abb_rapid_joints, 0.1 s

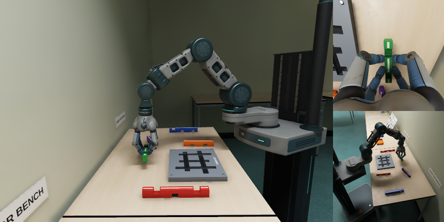R joints 9 3 35 96 0 47 55, 647 -113 71, 5 -1 -100, 39 -92 3, 28, tips 0 -24 156, 23 0 157, 0 23 157, -23 0 157. Torso joints 525. Base. Camera 896 685 409, -40 -89 -20, -91 41 -3
MoveAbsJ [8.5,3.2,34.5,96.1,0.1,46.6,55.4], vmax, fine, tool0;
g_MoveTo 28.1;
Set_thumb [0.0,-23.7,156.2];
Set_index [22.9,0.0,157.3];
Set_middle [0.0,23.4,157.0];
Set_ring [-23.3,0.0,157.0];
Set_torso [524.7];
Set_base [0.0,0.0,0.0];

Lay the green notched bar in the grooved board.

MoveAbsJ [8.8,2.1,20.1,112.0,0.1,35.2,47.1], vmax, fine, tool0;
g_MoveTo 13.2;
Set_thumb [0.0,-11.0,150.0];
Set_index [2.1,0.0,146.4];
Set_middle [0.0,1.6,145.6];
Set_ring [-1.8,0.0,145.6];
Set_base [0.2,0.0,0.0];
